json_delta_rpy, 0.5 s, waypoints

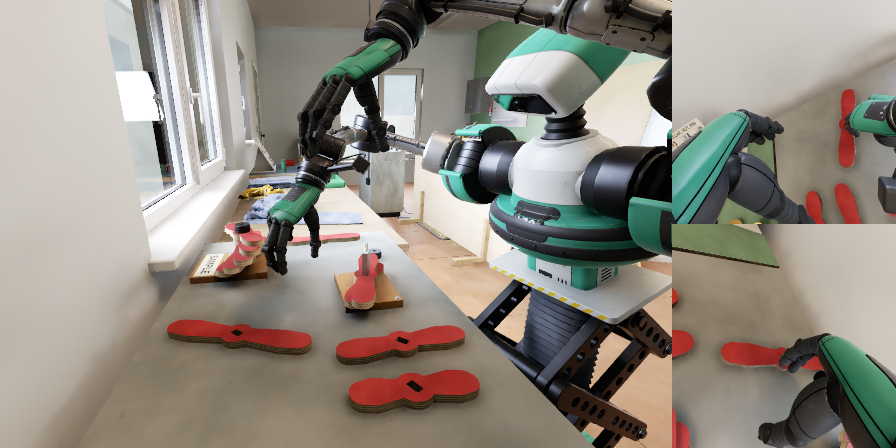R 572 -130 123, -2 -1 -100, 90 43 -2, 70, tips 15 4 125, 23 89 125, 6 89 126, -10 40 66, -21 39 60. L 524 -10 332, 0 0 -100, -100 0 0, 96, tips 15 12 123, 21 -106 124, 4 -106 125, -13 -107 122, -28 -104 102. Base. Camera 722 424 362, -36 -89 -29, -92 39 -2

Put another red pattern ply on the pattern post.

{"right": {"position": {"x": 124.2, "y": 22.9, "z": -74.6}, "rotation": {"roll": 0.6, "pitch": -0.6, "yaw": 29.4}, "thumb": {"thumb_x": 0.5, "thumb_y": -0.7, "thumb_z": 0.0}, "index": {"index_x": 0.0, "index_y": 0.2, "index_z": 0.0}, "middle": {"middle_x": 0.0, "middle_y": 0.2, "middle_z": 0.0}, "ring": {"ring_x": 0.0, "ring_y": 0.1, "ring_z": 0.0}, "little": {"little_x": 0.3, "little_y": -0.1, "little_z": 0.0}}, "left": {"position": {"x": 0.1, "y": -0.2, "z": 0.1}, "rotation": {"roll": -0.1, "pitch": 0.0, "yaw": 0.0}}}
